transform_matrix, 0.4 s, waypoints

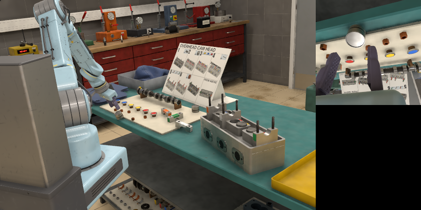R 556 165 71, 33 -19 -93, 51 86 0, 47. Base. Camera -688 -627 535, 87 39 -32, 38 -92 -9
matrix: -0.797 0.508 0.326 0.556 0.470 0.861 -0.193 0.165 -0.379 -0.001 -0.925 0.071; gripper: 0.047
base: 0.000 0.000 0.000

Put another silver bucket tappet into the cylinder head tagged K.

matrix: -0.803 0.504 0.320 0.564 0.467 0.864 -0.188 0.154 -0.371 -0.001 -0.929 0.030
